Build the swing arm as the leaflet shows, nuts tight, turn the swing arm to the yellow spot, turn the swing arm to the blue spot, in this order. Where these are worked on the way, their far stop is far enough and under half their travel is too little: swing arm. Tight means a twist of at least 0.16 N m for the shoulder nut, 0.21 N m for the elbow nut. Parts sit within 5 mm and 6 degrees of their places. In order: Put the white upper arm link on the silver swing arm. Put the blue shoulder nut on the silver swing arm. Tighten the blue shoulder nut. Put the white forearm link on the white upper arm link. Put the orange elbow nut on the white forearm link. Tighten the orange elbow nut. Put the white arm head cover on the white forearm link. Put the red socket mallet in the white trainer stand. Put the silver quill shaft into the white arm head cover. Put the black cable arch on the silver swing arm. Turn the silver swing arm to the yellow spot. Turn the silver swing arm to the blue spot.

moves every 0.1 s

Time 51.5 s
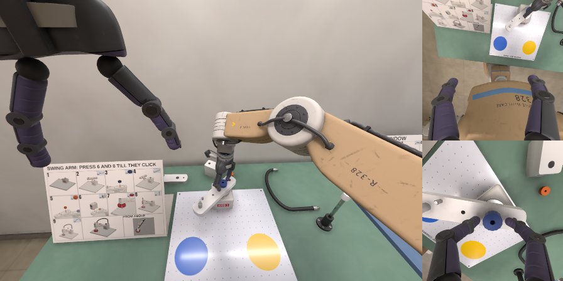C536 R512630358500600500559500581046t500469646i500531647e541537312 L469529288500600500598500522126t500575646i500426647e441473233

hold
hold
hold
R501499499500501500500t500505500i500495500
R501499499500502500500
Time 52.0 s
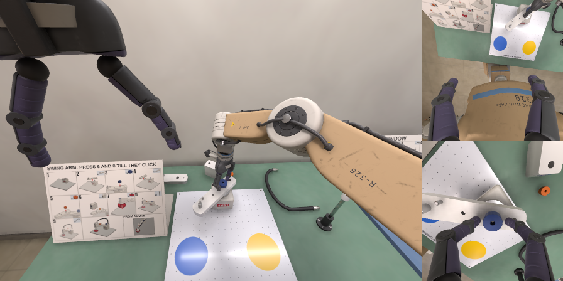C536 R511631358500600500559500580044t500469646i500531647e540538312 L469529288500600500598500522126t500575646i500426647e441473233

R500498498500502500500t500505500i500495500
R499498498500506500500t500505500i500495500
R499499498500524500500t500505500i500495500
R500499498500543500500t500505500i500495500e495516498
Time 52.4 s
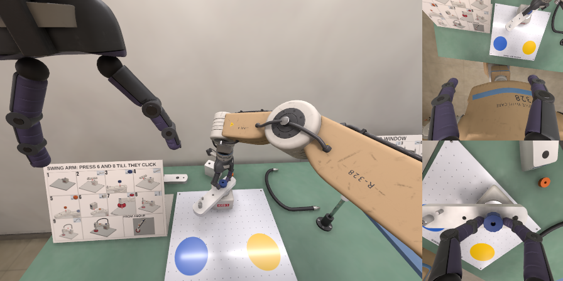C536 R511631358500600500572500570033t500476646i500526647e540539312 L469529288500600500598500522126t500575646i500426647e441473233

R501499498500553500500t500502499i500494498
R502499497500555500500t500508497i500486495
R501499497500554499500t500513495i500478492
R501499497500553499500t500515495i500478492
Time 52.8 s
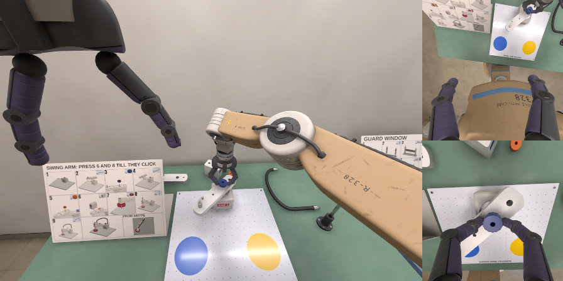C536 R511630358500600500599500487029t500477645i500523646e537544311 L469528287500600500598500522126t500575646i500426647e441473232

R500498497500553500500t500515495i500478492e493508496
R501498497500554500500e497503498
R501498497500554500500e499500500
R501498496500554499500e500500500
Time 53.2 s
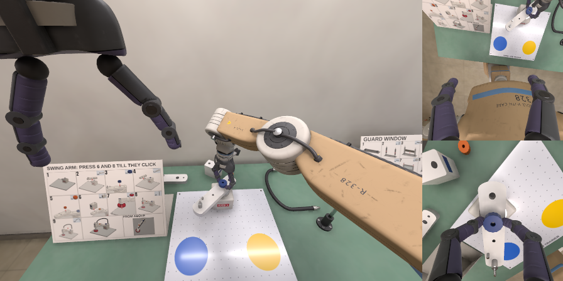C536 R512631358500600500559500420029t500478645i500523646e536547310 L469529288500600500598500521126t500575646i500426647e441473233

R501498496500554499500e500501500
R501498496500555500500e499502499
R501498497500555500500e499501499
R501498497500555500500e499500500
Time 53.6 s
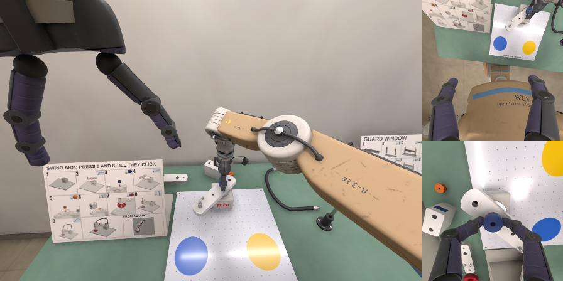C536 R512630358500600499483499401029t500478645i500523646e536546310 L469529287500600500598500522126t500575646i500426647e441473233

R501498497500554500500e498502499
R500499497500555500500e497503498
R500498497500555500500e498501499
R500498497500554500500e499501499
